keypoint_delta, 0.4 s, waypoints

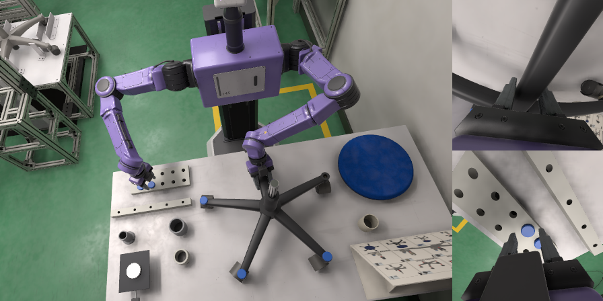R -455 1148 436, 0 100 0, -38 0 -92, 46. L 50 1097 393, 15 88 -46, 94 1 33, 45. Base. Camera 1211, -8 89 45, 100 9 0

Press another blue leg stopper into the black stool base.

R500500499500501501500501501 L443501474518500538567501511 B500500500
